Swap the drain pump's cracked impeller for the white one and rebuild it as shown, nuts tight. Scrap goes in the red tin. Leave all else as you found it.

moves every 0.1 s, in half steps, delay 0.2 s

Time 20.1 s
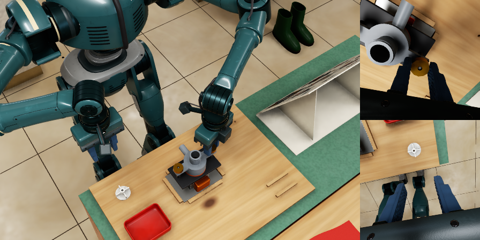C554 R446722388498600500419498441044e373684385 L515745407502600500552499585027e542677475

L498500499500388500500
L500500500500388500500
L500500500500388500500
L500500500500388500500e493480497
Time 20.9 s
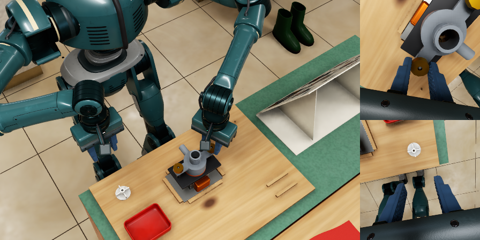C554 R446722388498600500419498441044e373684385 L515745405500600502409499542027e540671475

L498498499500388500500
L498498499500388500500
L497498501500386500500
L497498501500386500500e489478496
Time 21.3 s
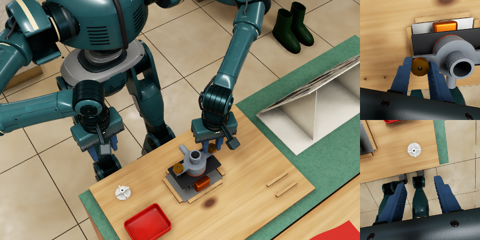C554 R446722388498600500419498441044e373684385 L516745405499600502408499462027e539669475

L498498499500388500500
L498498499500388500500
L498498499500388500500
L496498499500388500500
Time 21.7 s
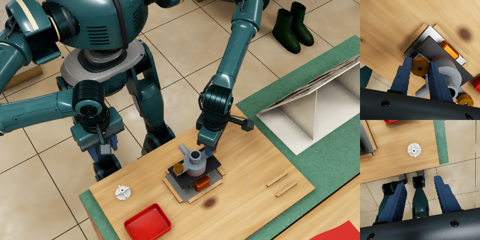C554 R446722388498600500419498441044e373683385 L516745406498600500467499406027e538665474

L496498499500388500500
L496498499500386500500
L498498499500394500500e482478496
L498498499499434502500
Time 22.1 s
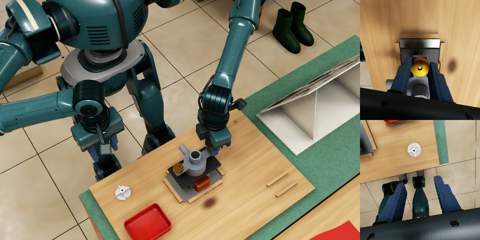C554 R446722388498600500419498441044e373683385 L516745407499600499548499412027e535662473

L498498499499476502500
hold
L496498499500500500500
hold
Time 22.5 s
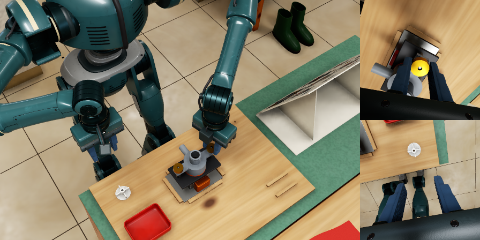C554 R446722388498600500419498441044e373684385 L516745407499600498579499438027e533659473

hold
L498498499500504500515
L498498499500516500511
L500498500500552500500
L502500501500590500500
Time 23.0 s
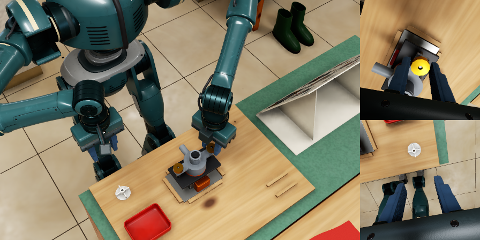C554 R446722388498600500419498441044e373684385 L516744407499600498577499436035e533659473

L502502501500608500500
L502500501500610500500
L500500500500612500500
L500500500500612500500
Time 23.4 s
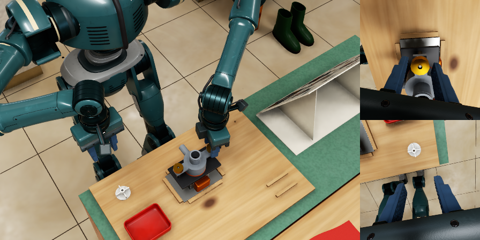C554 R446722388498600500419498441044e373684385 L516744407498600499523499403038e535662473

L500502500500612500500e507512503
L500500500500610500500
L500500500500610500500
L500500500500610500500
